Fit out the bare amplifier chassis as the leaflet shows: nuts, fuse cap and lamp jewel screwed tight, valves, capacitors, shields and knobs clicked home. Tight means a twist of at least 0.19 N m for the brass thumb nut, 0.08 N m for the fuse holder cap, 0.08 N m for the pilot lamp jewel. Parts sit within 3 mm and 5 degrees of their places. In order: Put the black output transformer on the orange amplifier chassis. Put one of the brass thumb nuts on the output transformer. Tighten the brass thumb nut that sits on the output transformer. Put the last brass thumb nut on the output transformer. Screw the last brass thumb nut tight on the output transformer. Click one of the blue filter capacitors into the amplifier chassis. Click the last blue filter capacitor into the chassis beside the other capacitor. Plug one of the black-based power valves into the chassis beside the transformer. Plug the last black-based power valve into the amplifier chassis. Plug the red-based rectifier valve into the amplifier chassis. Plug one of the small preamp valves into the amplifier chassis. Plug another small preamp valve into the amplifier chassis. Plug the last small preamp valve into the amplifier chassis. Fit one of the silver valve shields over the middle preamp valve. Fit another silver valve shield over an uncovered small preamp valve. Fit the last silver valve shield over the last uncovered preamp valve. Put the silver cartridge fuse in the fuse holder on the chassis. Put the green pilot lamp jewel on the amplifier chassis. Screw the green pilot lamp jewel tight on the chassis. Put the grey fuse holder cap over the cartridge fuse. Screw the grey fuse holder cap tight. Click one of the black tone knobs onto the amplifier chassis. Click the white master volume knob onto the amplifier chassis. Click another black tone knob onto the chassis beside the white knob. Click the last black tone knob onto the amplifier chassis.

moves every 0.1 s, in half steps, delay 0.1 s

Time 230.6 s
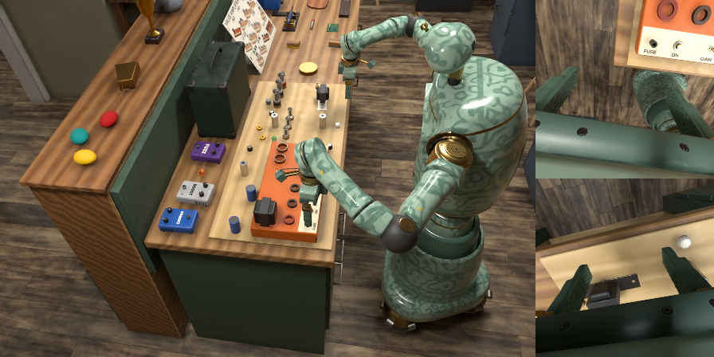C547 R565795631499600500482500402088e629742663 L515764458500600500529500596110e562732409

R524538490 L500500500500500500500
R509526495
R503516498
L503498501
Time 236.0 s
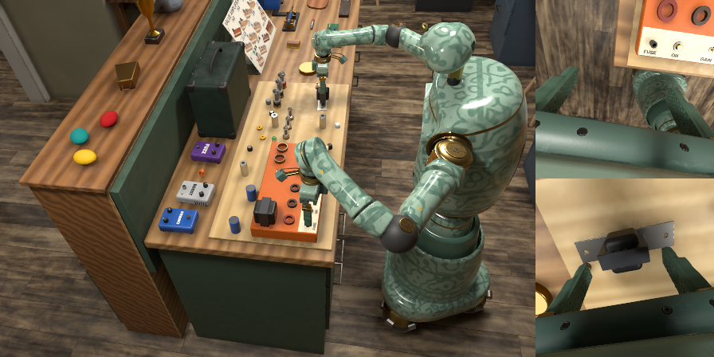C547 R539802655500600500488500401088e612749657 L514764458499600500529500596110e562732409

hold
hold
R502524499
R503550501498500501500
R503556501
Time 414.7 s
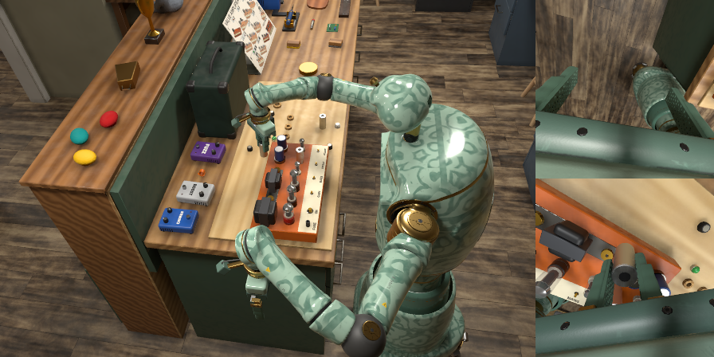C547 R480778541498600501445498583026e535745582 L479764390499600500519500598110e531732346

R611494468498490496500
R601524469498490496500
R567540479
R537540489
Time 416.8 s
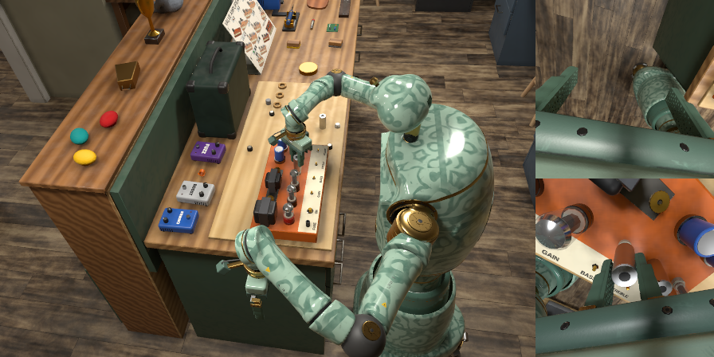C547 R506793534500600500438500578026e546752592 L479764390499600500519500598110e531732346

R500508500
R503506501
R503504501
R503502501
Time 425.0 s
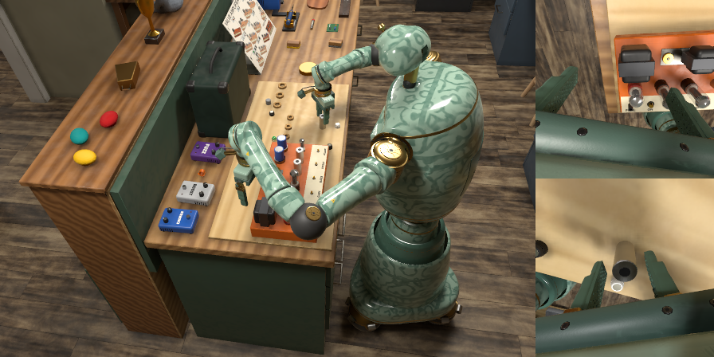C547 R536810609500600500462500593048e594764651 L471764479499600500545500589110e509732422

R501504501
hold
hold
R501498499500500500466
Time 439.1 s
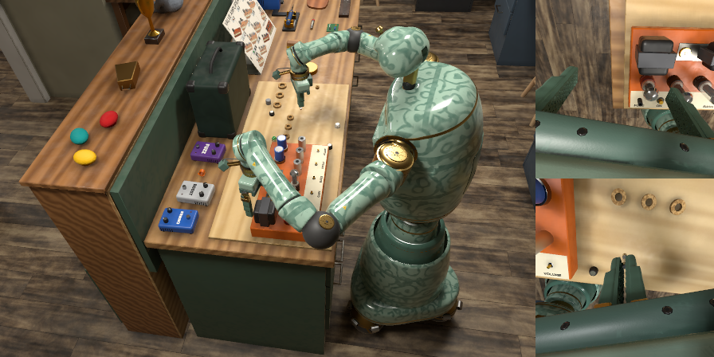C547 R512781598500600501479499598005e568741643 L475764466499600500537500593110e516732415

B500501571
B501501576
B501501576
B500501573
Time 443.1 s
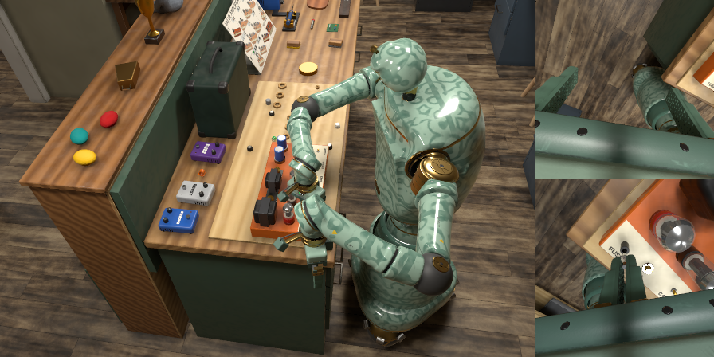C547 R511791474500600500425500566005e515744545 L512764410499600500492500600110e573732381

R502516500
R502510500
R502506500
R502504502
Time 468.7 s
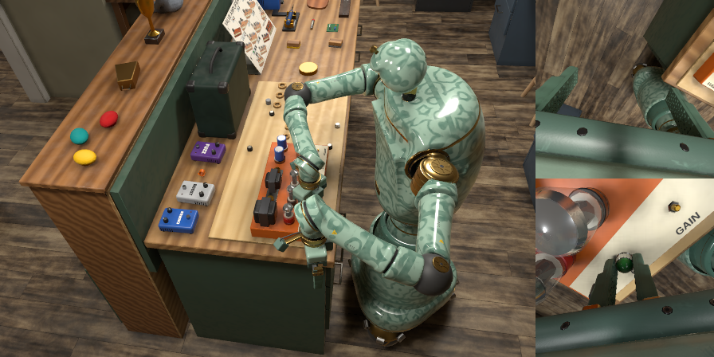C547 R514804488500600500578500562021e510739560 L512764409499600500492500600110e573732380

R500498502502622500500e504464491
R502498502500624500500
R502498502500624500500
R502498502500622500500
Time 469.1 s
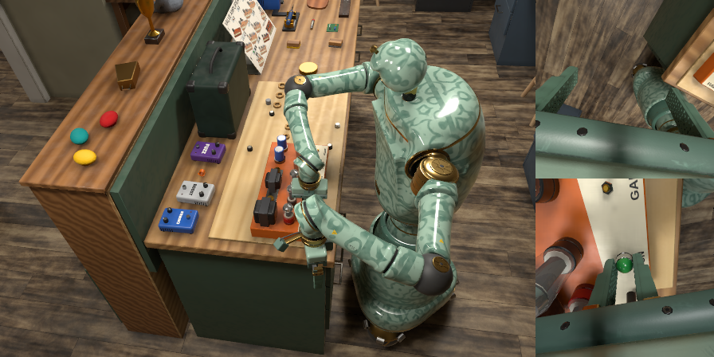C547 R514804488500600500597500477021e510731559 L512764409499600500492500600110e573732381

R503498504500622500500
R503498504500622500500
R503498504500622498500
R502498502500622498500
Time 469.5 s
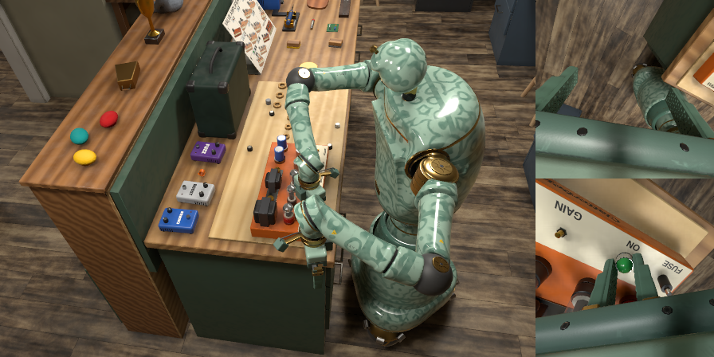C547 R513804488500600499543500410021e513721556 L512764409499600500492500600110e573732381

R502498502502622500500
R502498502502614500500
R502498502500572500500
R502498502500526500500
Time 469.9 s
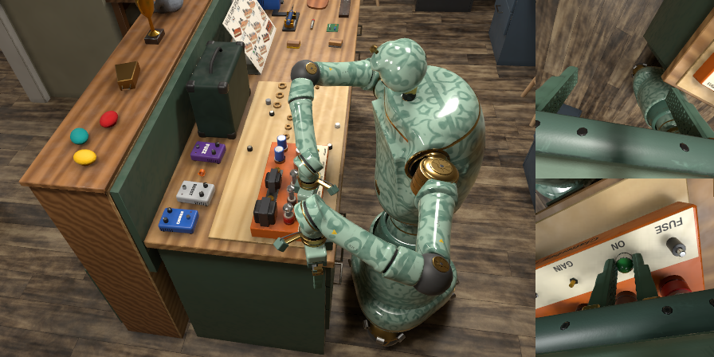C547 R513804489500600500458500409021e517713552 L512764410499600500493500600110e573732381

hold
hold
R502498502500454500514
R502498502500408500510
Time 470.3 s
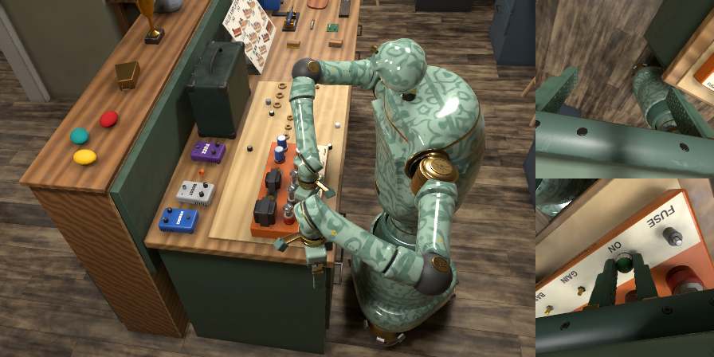C547 R513804489500600499448500415021e517712551 L512764409499600500493500600110e573732381

R500498502500390500500
R500500500500390500500
R500500500500388500500
R500500500500386500500
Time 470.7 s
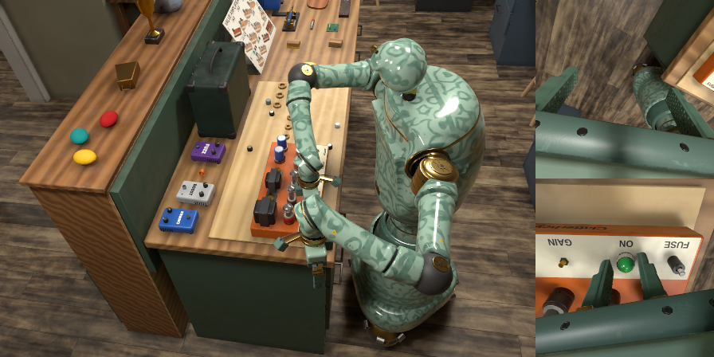C547 R513804488500600499517499401031e513719555 L512764410499600500493500600110e573732381

R500500502500388502500
R500500502500390502500
R500498500500390500500
R502498500500388500500
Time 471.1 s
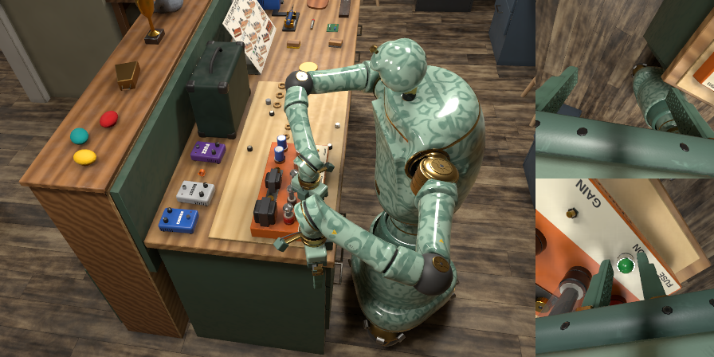C547 R513804488500600500584500445031e511728558 L512764410499600500493500600110e573732381

R500500500500386500500
R500500500500386500500
R500500500500388502500
R502500500500390502500
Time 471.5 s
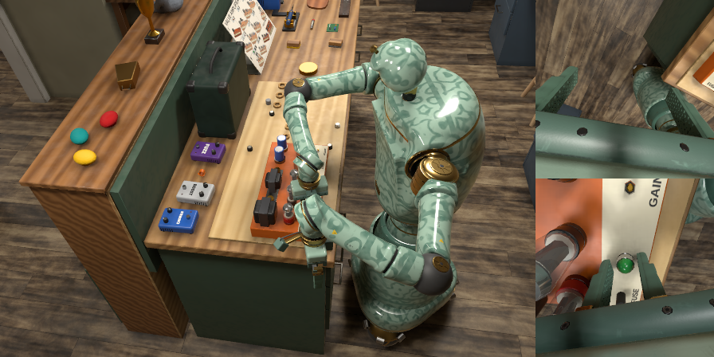C547 R514803488501600500597499525031e510737560 L512764410499600500492500600110e573732381

R502500500500390500500
R502498500500390500500
R502498500500390500500
R502500500500386500500
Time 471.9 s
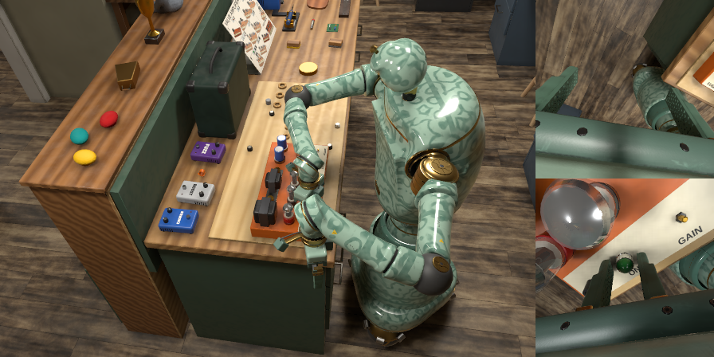C547 R514803489500600500549499587031e510744561 L512764410499600500492500600110e573732381

R502500500500388500500
R502500502498406500479
R500500502498482502500
R500500502500566502500
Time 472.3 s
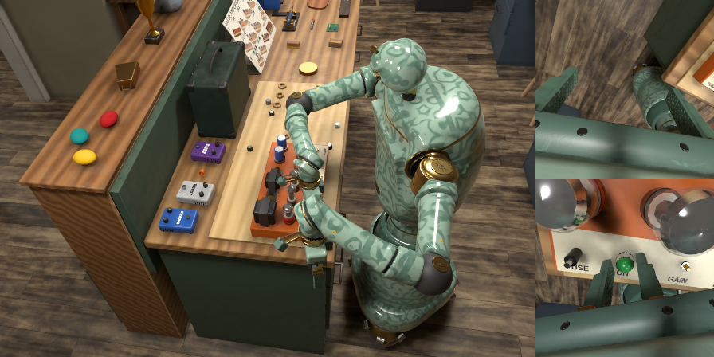C547 R514803489500600500474500596021e511751561 L512764410499600500493500600110e573732381

R500500502500612500500
R500500502500620500500
R500500502502622500500
R500500502502620500500
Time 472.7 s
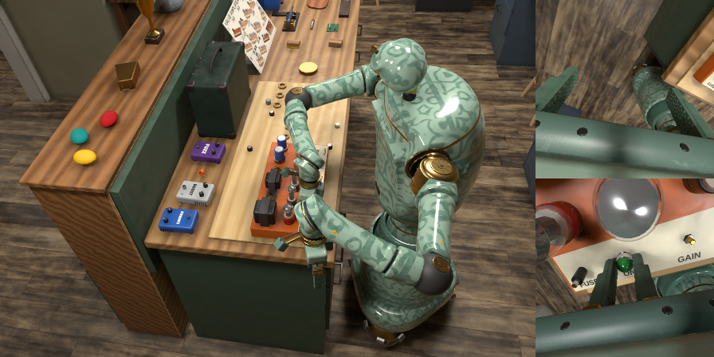C547 R515803489500600500536500593021e510744561 L512764410499600500492500600110e573732381

R500500502500622500500e499466496
R500500502500620500500
R500500502500620500500
R500500502502618500500
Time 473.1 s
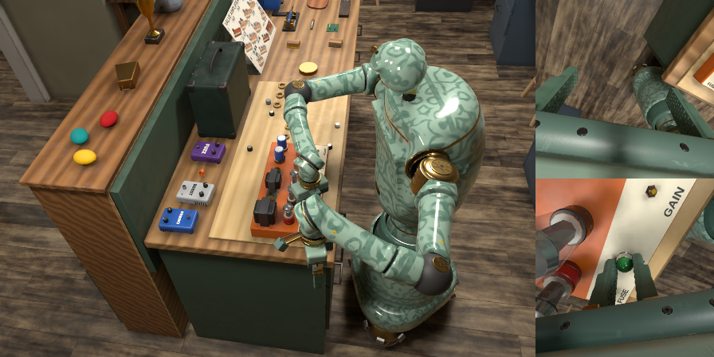C547 R514803488500600500595500532021e510737560 L512764410499600500493500600110e573732381

R500500502502620500500
R500500502500620500500
R500500502500620500500
R500500502500618500500
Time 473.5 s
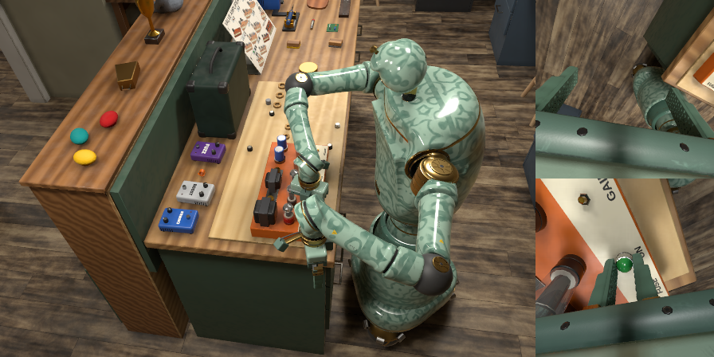C547 R514803488500600500585500448021e511728558 L512764410499600500493500600110e573732381

R500500502500618500500
R500498502500618500500
R500498502500620500500
R500498500500620500500
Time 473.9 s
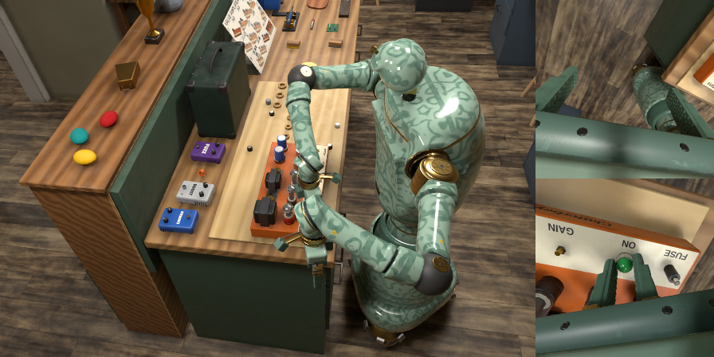C547 R513804488500600500516500401020e514719555 L512764410499600500492500600110e573732381

R500498500500618500500
R500498500500614500500
R502498500500574500500
hold
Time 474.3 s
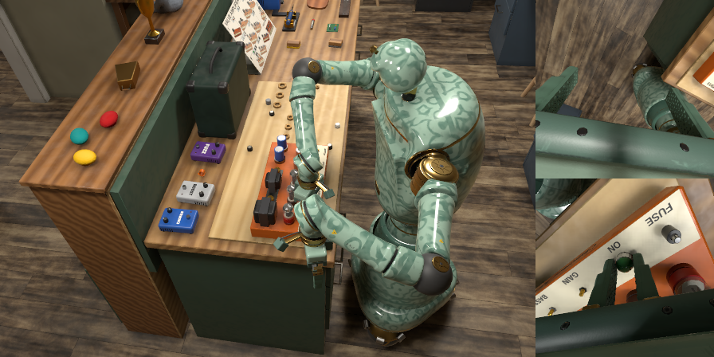C547 R513804489500600499437500423021e518710550 L512764410499600500493500600110e573732381

R500498500500504500500
hold
R500498500500494500511
R502498500500462500500
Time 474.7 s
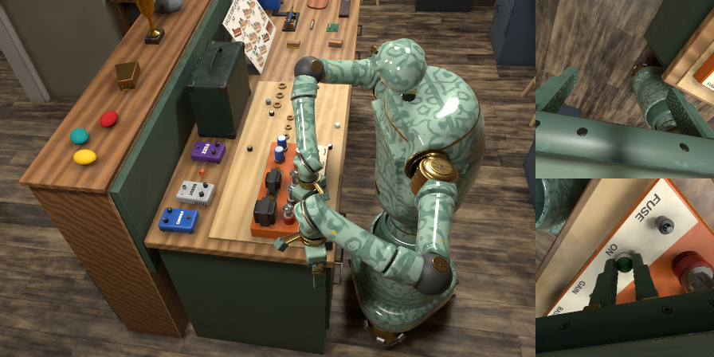C547 R513804489500600499428500431020e519709550 L512764410499600500493500600110e573732381

R502498500500426500500
R502500502500408500500
R500500502500406500500
R500500500500406500500e486530513
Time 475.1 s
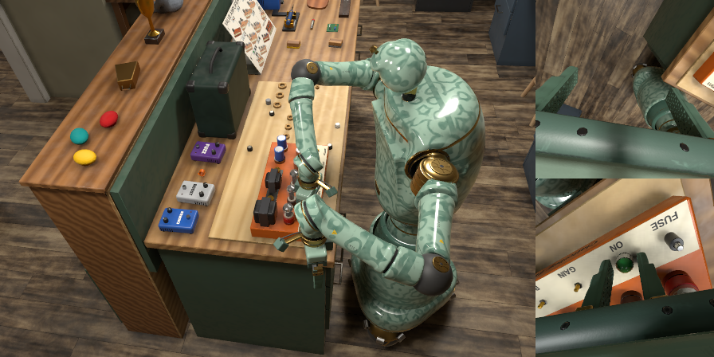C547 R513803488500600500464500407031e516714553 L512764410499600500492500600110e573732381

R500498500500420500479
R500500500500484502500
R502500500500556500500
R502500502500594500500
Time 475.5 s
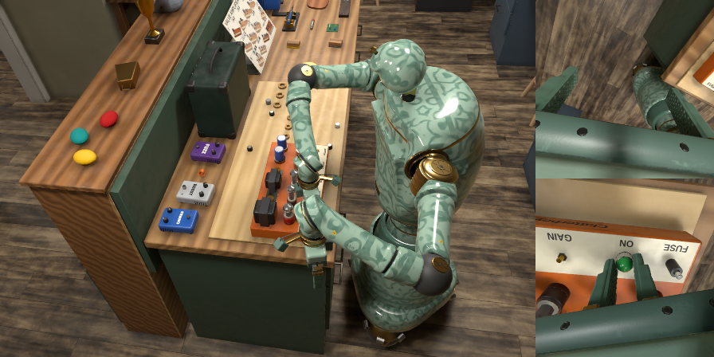C547 R513803488500600500511500401021e514718554 L512764410499600500493500600110e573732381

R500500500500602500500
R500500502500602500500
R500500502500594500500
R500500502500562500500
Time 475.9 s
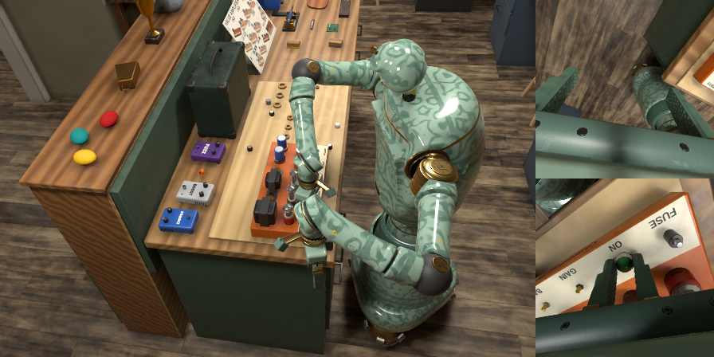C547 R513804489500600499444500417022e517711551 L512764410499600500492500600110e573732381

R502500502500524500500
hold
hold
R502500500500502500514
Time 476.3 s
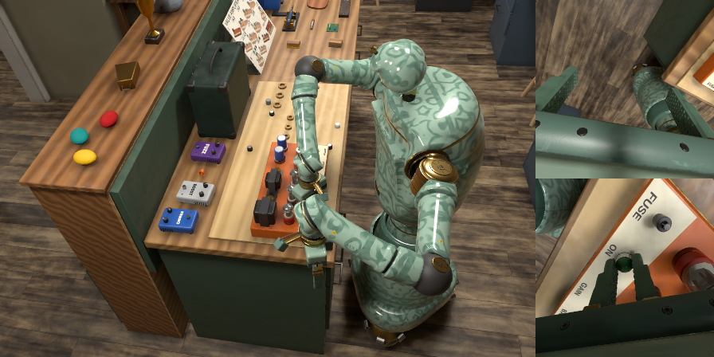C547 R513804489500600499424499435020e519708549 L512764410499600500493500600110e573732381

R502500500500502500511
hold
R500498502
R500498502500494500500
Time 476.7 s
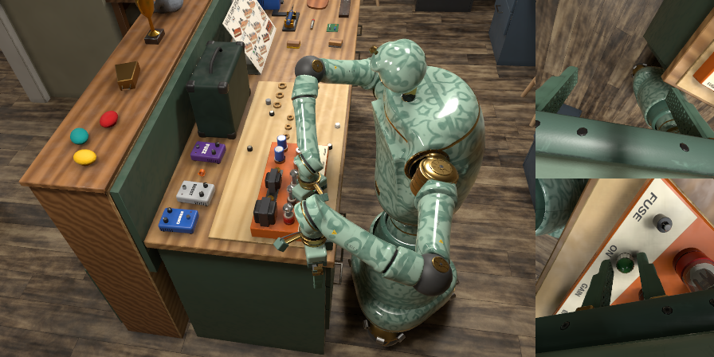C547 R513804489500600499424499436030e519708549 L512764410499600500493500600110e573732381

R500498500500464500500
R500498500500430500500
R500500500500414500500
R500500502500424500479
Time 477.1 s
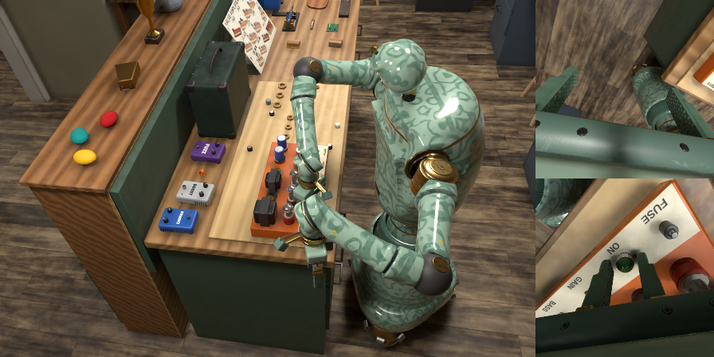C547 R513803489500600499442500418030e517711551 L512764409499600500492500600110e573732381

R500500500500486500500
R502498500500550500500
R502500502500586502500
R502500502500586502500
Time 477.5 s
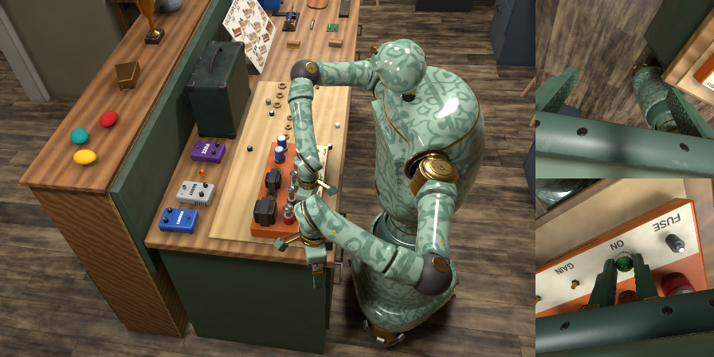C547 R513804489500600499455500411021e516713552 L512764410499600500492500600110e573732381

R500500502500556500500
hold
hold
hold
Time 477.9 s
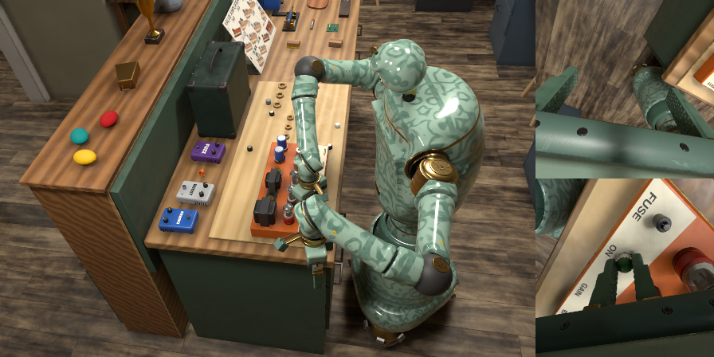C547 R513804489500600499423499436020e519709549 L512764409499600500492500600110e573732381

R500498502500502500518
hold
hold
R502500500
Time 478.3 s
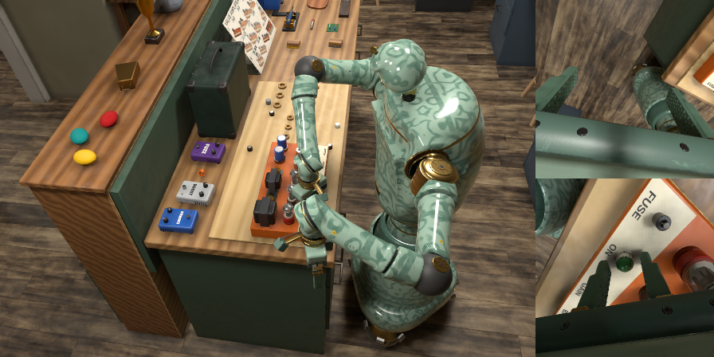C547 R513804489500600499423499436038e519709550 L512764410499600500493500600110e573732381

R502482500
R500452502
R501420504
R501402504502498500500e522446520
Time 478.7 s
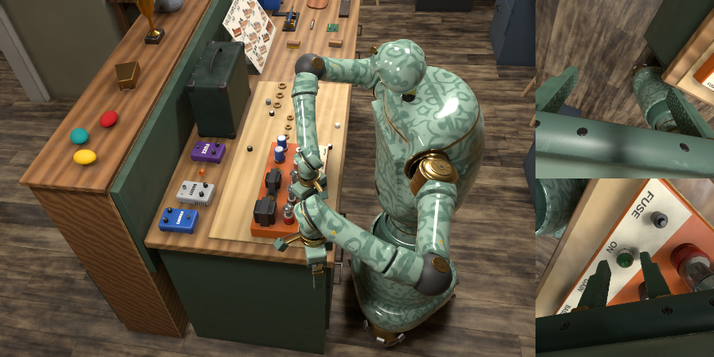C547 R513799489500600499423499437038e520706551 L512764409499600500493500600110e573732381

R495408525502486500505e515452538
R485424562500468500500
R479454595500452498500
R475476617502442498500
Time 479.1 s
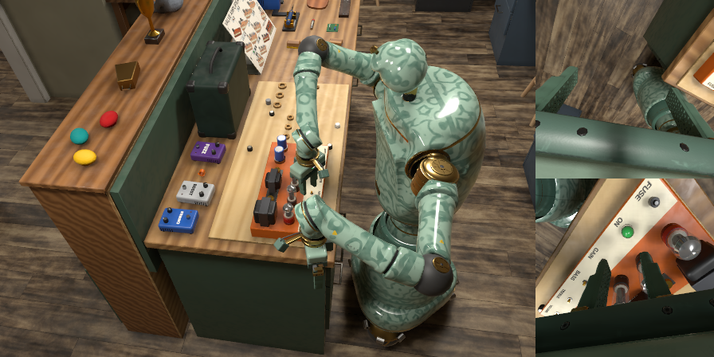C547 R511781495499600499430499428038e522696561 L512764409499600500492500600110e573732381

R477492626502436500500
R477496628502434500500
R479502626502436500500
R477508624502436500500
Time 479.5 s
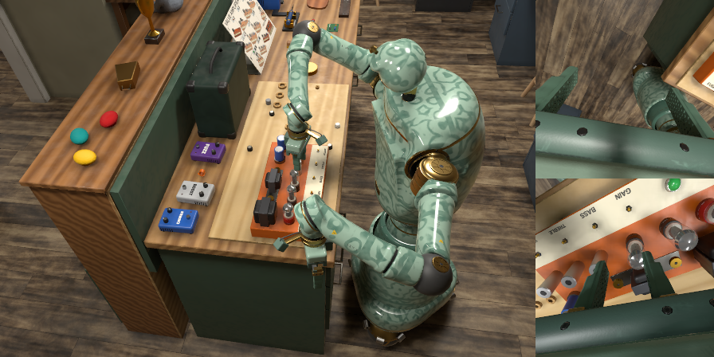C547 R506777520500600499468499405043e520699588 L512764410499600500492500600110e573732381

R476516623502436500500
R476518623502436500500
R477520624502438500500
R475522627502436502500
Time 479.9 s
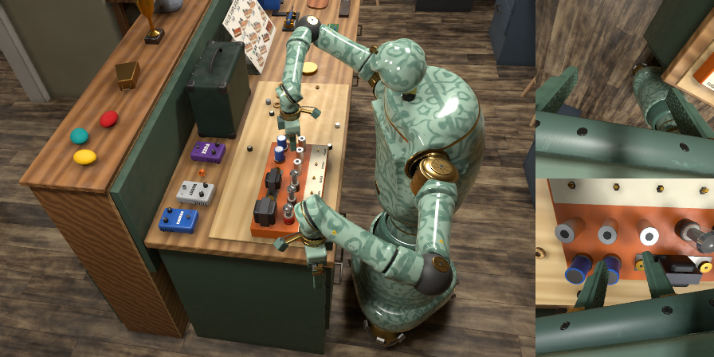C547 R501780545500600499514499401043e524709613 L512764410499600500493500600110e573732381

R477524628502436502500
R477524628502436500500
R477522624502438500500
R477524624502436500500
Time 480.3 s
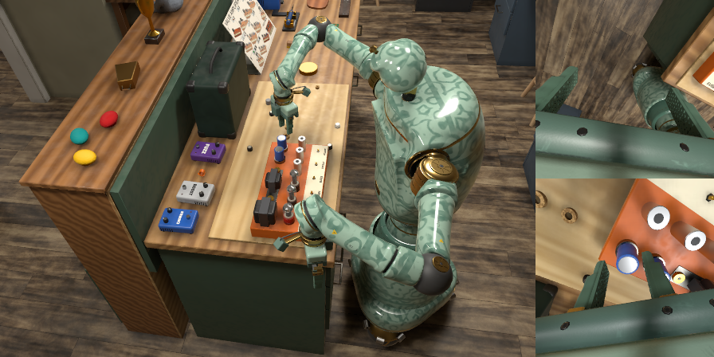C547 R496784571500600498557499418043e536722633 L512764410499600500493500600110e573732381

R477526624502436502500
R477528624502436502500
R477530624502438500500
R477530624502438500500
